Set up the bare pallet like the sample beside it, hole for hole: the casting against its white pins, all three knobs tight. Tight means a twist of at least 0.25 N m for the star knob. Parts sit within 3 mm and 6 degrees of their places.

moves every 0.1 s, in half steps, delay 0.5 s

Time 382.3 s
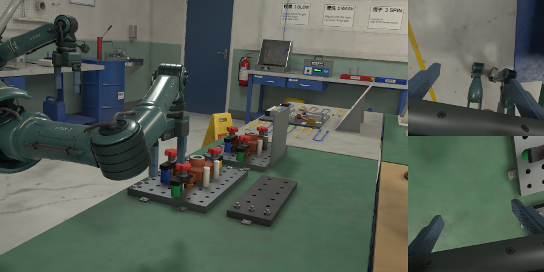C514 R482581482501600501548499588110e465553413 L387556606500600500572500430110e320534614

R496502480
hold
hold
hold
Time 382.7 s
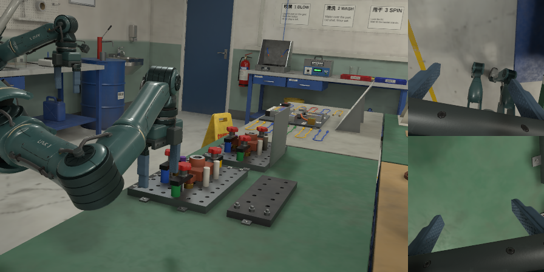C514 R479582468501600501548499588110e456560403 L387556606500600500572500430110e320534614

hold
hold
R502500501
hold
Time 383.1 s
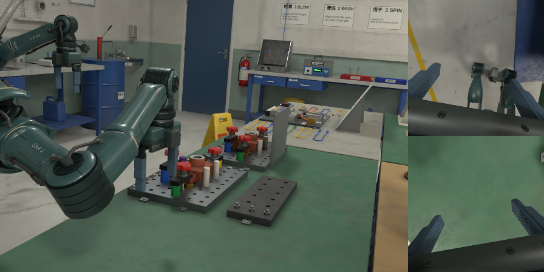C514 R479582465501600500548499588110e455561402 L387556606500600500572500430110e320534614

hold
hold
hold
hold
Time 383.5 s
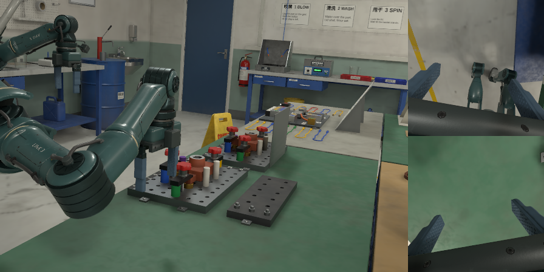C514 R479582465501600500548499588110e455561402 L387556606500600500572500430110e320534614

hold
hold
hold
hold
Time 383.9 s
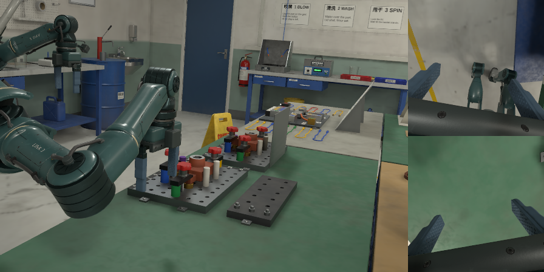C514 R479582465501600500548499588110e455561402 L387556606500600500572500430110e320534614

done
